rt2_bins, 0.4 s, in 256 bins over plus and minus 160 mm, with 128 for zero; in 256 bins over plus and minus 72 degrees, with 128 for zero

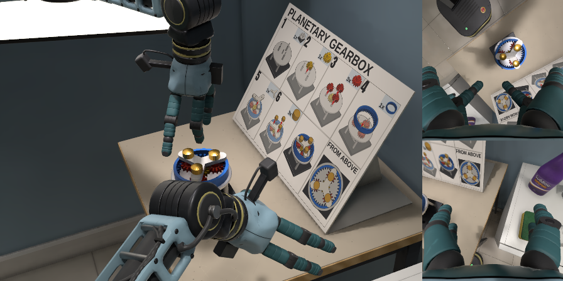R 474 -263 162, 72 15 -68, 21 -98 0, 112, tips 19 -74 127, 19 75 127, -19 74 127, -19 -74 127. L 450 -25 221, -6 5 -100, 66 75 0, 112, tips 19 92 115, 19 -92 115, -19 -25 131, -19 26 131. Base. Camera 142 -743 763, 34 73 -59, 88 -47 -7

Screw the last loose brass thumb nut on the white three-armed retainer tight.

1 128 128 128 128 128 128 0 128 128 128 128 128 128 128 128 128 128 128 128 128 128 128 128 128 128 0 128 128 128 128 128 128 128 128 128 128 128 128 128 128 128
